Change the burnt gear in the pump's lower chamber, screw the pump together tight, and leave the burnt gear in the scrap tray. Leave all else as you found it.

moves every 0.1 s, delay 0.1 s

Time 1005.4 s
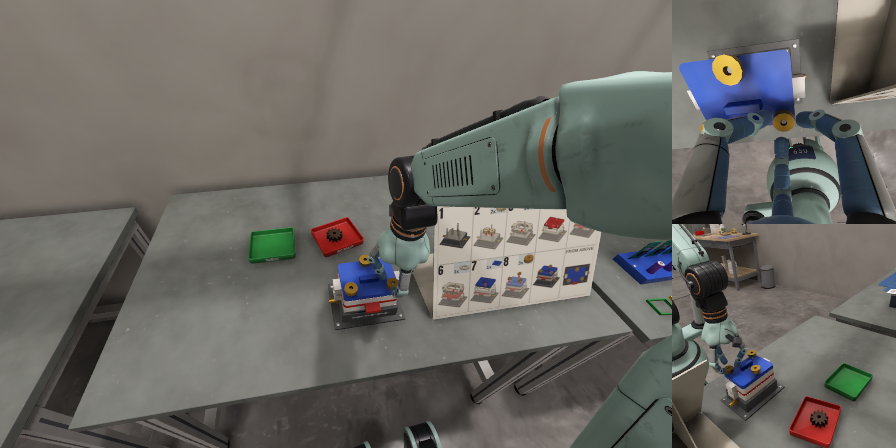C545 R530621334500600500593500463034t500475647i520513646m477510646e546512263

R500500500500442501500
R500500500500442500500i501499500m500501500
R500500500500443500500
R500500501500442500500
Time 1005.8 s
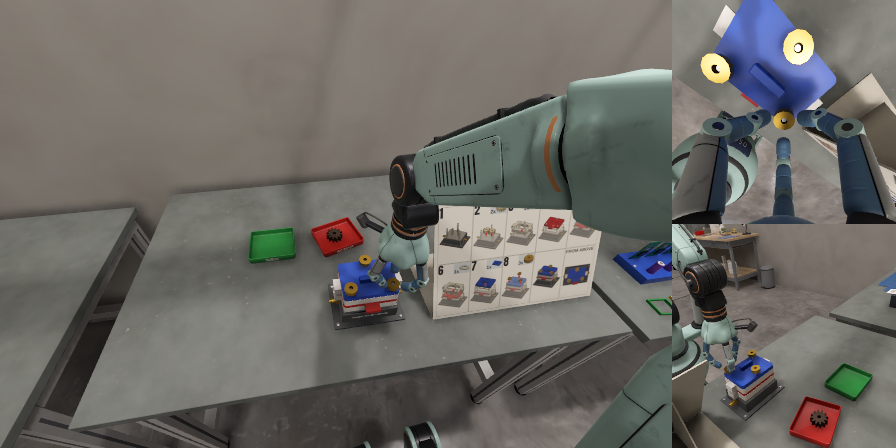C545 R529621334500600501588500548035t500475647i522513646m478512646e546512262

R500500501500443500500
R500500500500443501500
R500500500499443501500
R500500500500443500500
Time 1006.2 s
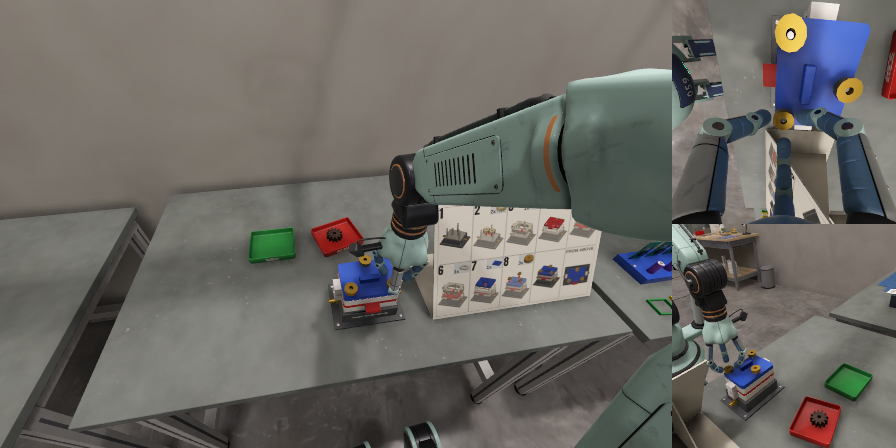C545 R529621334499600501518500598035t500475647i522512646m478513646e546512262

R500500500500442500500
R500500500500442500500
R500500500500442500500
R500500500500442500500
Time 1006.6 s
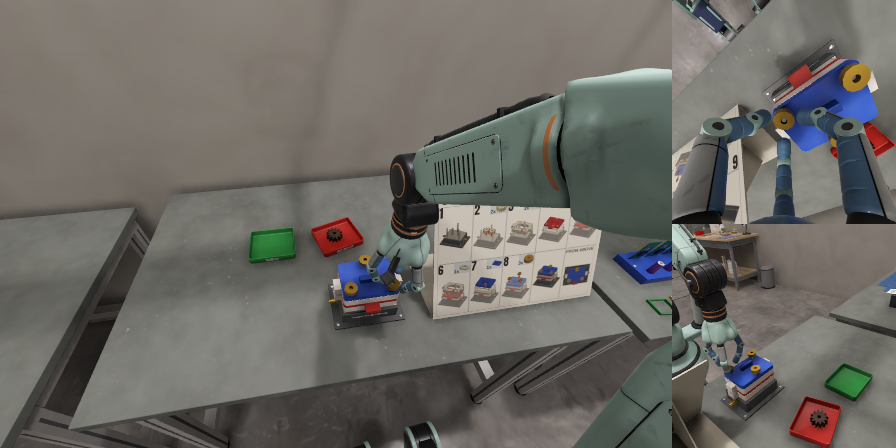C545 R529621334500600500437500577035t500475647i522512646m478513646e546512263

R500500500500443500500
R500500500500443500500
R500500500500442500500
R500500500500443500500
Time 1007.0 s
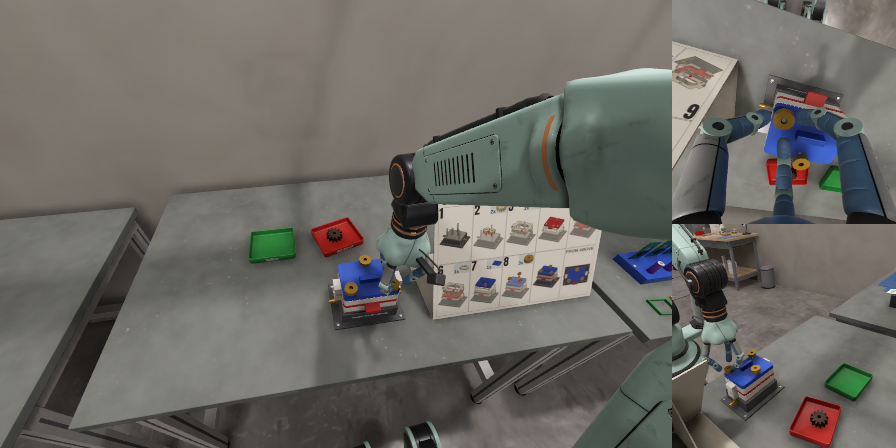C545 R529621334500600500400500499035t500475647i522512646m478513646e546512263

R500503500500442500500
R500506500500445500500
R500509500500454501500
R500509500500465501500
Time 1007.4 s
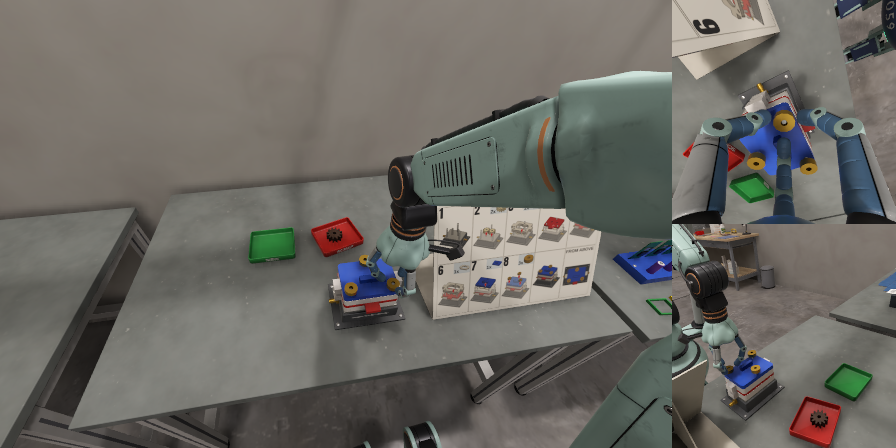C545 R530622334500600500436500424035t500475647i522512646m478513646e546512264

R500506499500481500500
R500502500500494499500
R500500500
hold
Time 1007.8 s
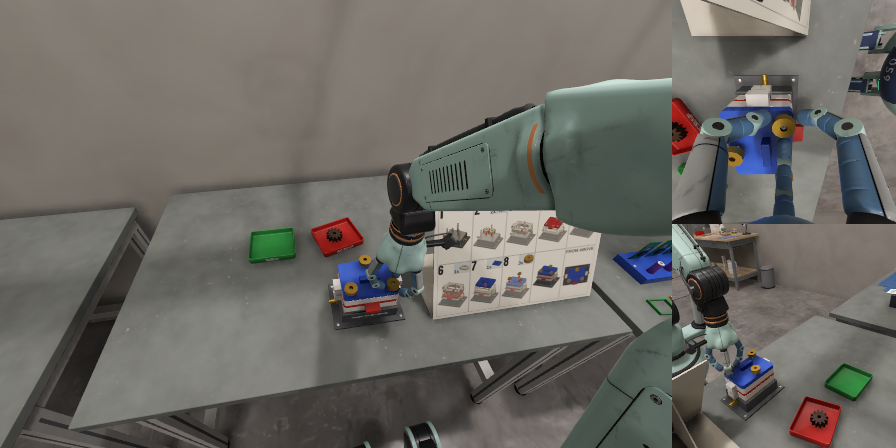C545 R529625334501600500464500407035t500475647i522512646m478513646e545513265

Rt500505500i496498500m503498500
hold
R500500500500501500500t500505500m503498500
R500500500500502500500t500505500i496498500m504498500
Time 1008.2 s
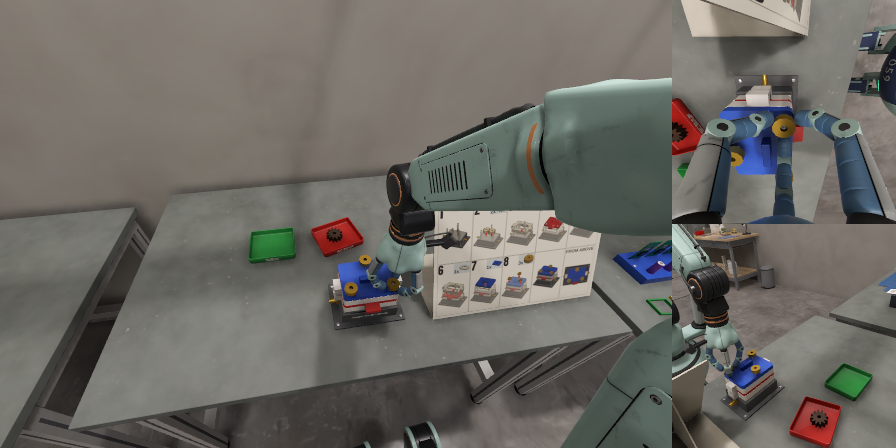C545 R529625334501600500464500407028t500479647i519511646m480511646e545512265

R500500500500503500500t500501500
R500500500500504500500i496498501m504498501
R500500500500507500500t500502499i499500500m501500500
R500500500500515500500t500510497i491495496m508495496
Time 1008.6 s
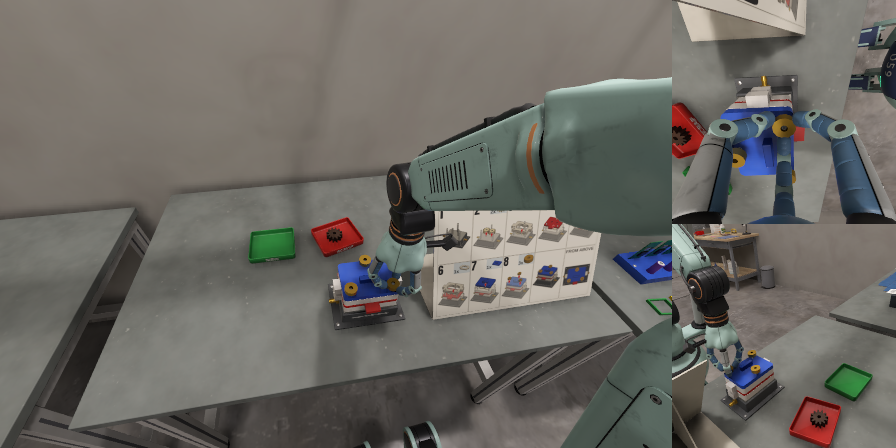C545 R529625334501600500459500409024t500479647i517510647m483510647e545513265

R500501500500526500500t500516493i483491490m516490490
R499501500500539500500t500519490i477488485m522486485
R499500500500550500500i477489486m521486487
R499500500500554500500m520486487
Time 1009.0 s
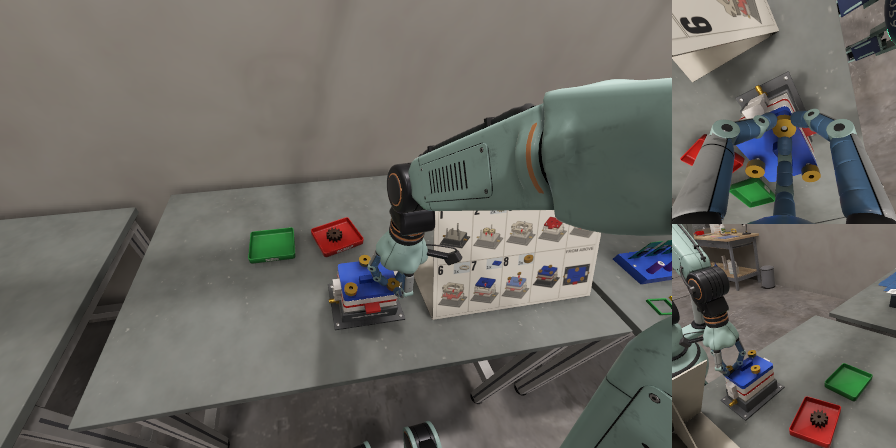C545 R529625334500600500421500439020t500482646i517507646m486511645e545513265

R500500500500556500500i476493487m515482488
R500500499499557499500i474496487m511479490
R500500499499558499500
R500500500500558500500m516481488
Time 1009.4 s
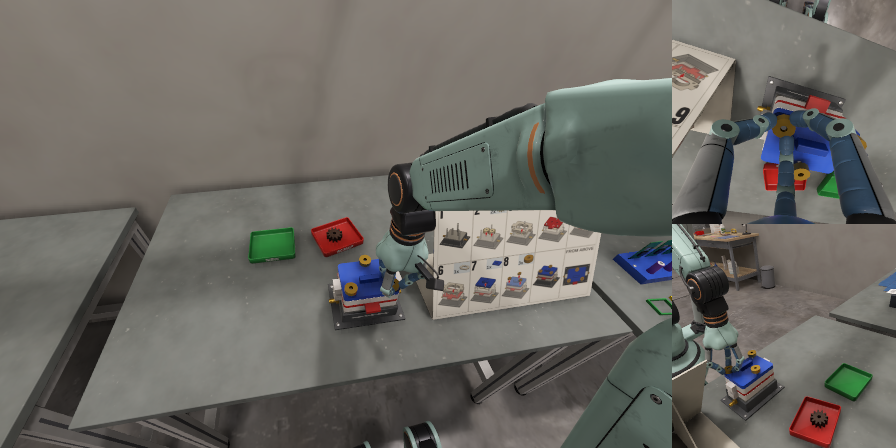C545 R529625334500600500402500519020t500482646i516507646m485511646e545512265

R500500501500556500500
R500500501500557499500
R501500501500556499500
R501500501500556500500
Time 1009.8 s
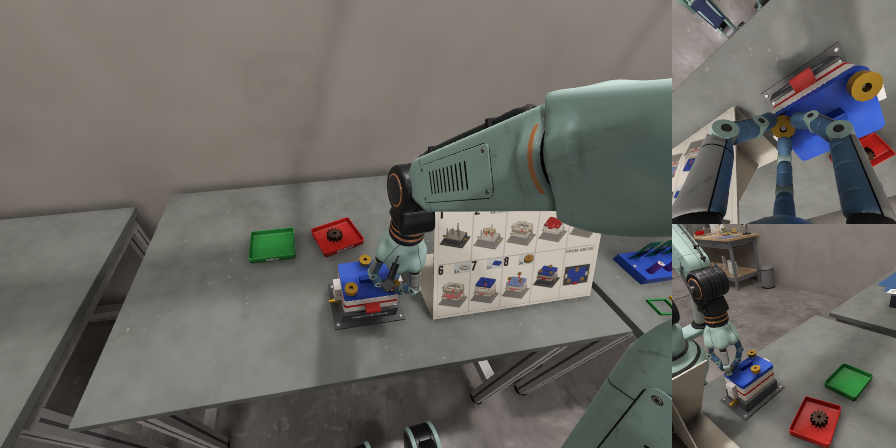C545 R529625334500600500451500587020t500482646i515508646m484510646e546512265

R501500501500557500500
R501500500500557500500
R501501500500557500500i477498488m518481486
R501501500499556500500i477500489m517480486
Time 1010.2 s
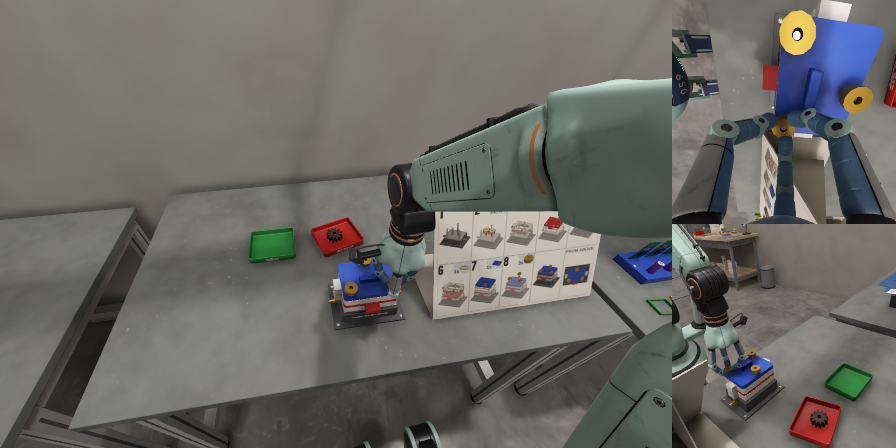C545 R529625334499600501534499594020t500482646i516505645m484511646e546512265

R501500499499557500500
R502500499500557499500
R502501498500557499500
R501501498500556500500i480495489m521483486
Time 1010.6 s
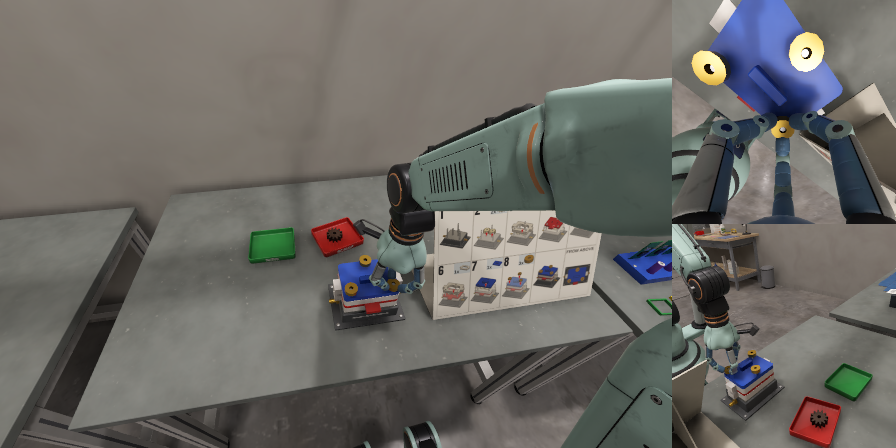C545 R529625335500600501594500535020t500482646i514508645m481509646e546512265

R501500497499556500500
R500500497499557500500
R500501497500556500500
R500500497500557499500
